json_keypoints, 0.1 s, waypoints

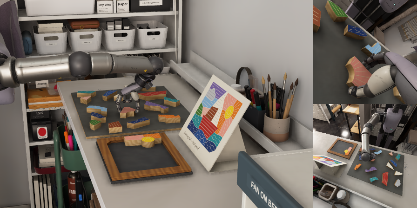R 538 -106 29, 0 0 -100, -88 47 0, 50, tips 13 7 105, 20 70 106, 5 70 106, -8 34 55. Base. Camera 120 -1895 675, 27 91 -32, 96 -28 0
{"arm": {"points": [537.7, -105.7, 149.1, 568.6, -122.2, 29.0, 506.4, -89.2, 29.1], "thumb": [12.5, 7.1, 104.7], "index": [20.2, 70.4, 105.6], "middle": [5.2, 69.8, 105.7], "ring": [-8.3, 33.9, 55.5]}, "base": [0.0, 0.0, 0.000]}

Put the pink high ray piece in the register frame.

{"arm": {"points": [537.8, -105.7, 149.1, 566.0, -120.8, 29.1, 509.2, -90.6, 29.2], "thumb": [12.5, 10.3, 104.7], "index": [20.3, 66.8, 105.6], "middle": [5.2, 65.8, 105.6], "ring": [-8.3, 33.9, 55.6]}, "base": [-0.1, 0.0, 0.000]}
